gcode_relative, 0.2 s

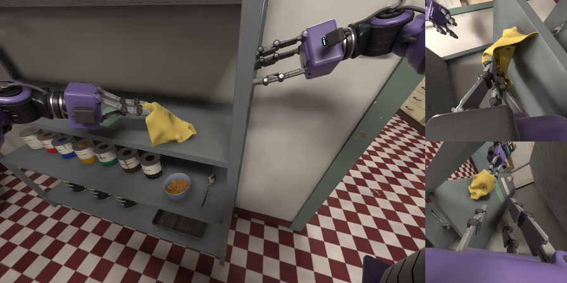R 539 -357 1116, 60 73 -34, 66 -20 72, 40. L 674 -72 1016, -3 -96 -29, 1 29 -96, 0. Camera 214 -42 1231, 68 -38 -62, -48 -87 0

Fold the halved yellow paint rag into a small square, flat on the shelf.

T2 G91 G1 X10.7 Y7.2 Z-13.7 A0.4 B-0.3 C1.2 S0.3
